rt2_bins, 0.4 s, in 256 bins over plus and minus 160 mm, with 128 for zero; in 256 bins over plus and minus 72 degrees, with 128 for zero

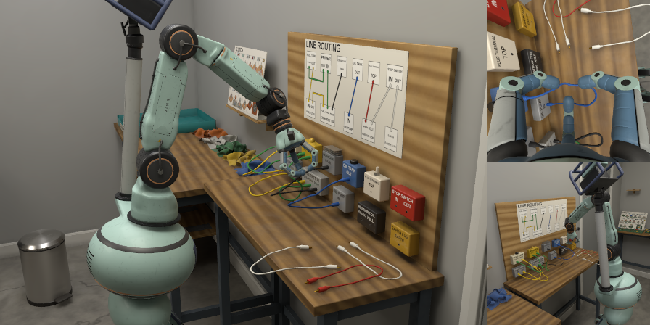R 405 -143 202, 22 -50 -84, -64 57 -51, 32, tips 0 -24 133, 21 12 133, -21 12 133. Base. Camera -290 -1508 714, 33 90 -29, 94 -35 -2

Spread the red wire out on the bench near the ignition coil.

0 100 37 123 143 136 94 197 128 128 128 128 128 128 128 128 128 128 128 128
